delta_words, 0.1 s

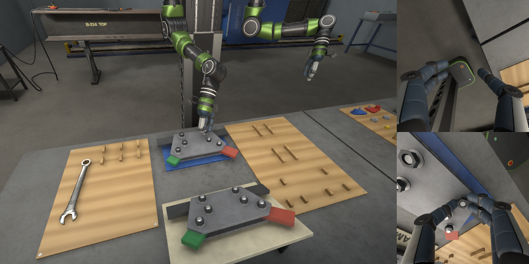R 47 483 604, 4 100 -3, 40 1 91, 17, tips 0 -17 146, 12 16 147, -12 16 146. L 591 373 946, 0 100 1, -30 0 -95, 55, tips 0 37 146, 12 -35 146, -12 -36 146. Base. Camera 537, 2 63 77, 100 -4 0

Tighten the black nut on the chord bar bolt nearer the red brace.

R down 1 tipaway 1 cw 31 tipright 1 close 17t500517492i500488495m500488495 L right 0 tipaway 0 open 1i500500500m500500500 B500500500
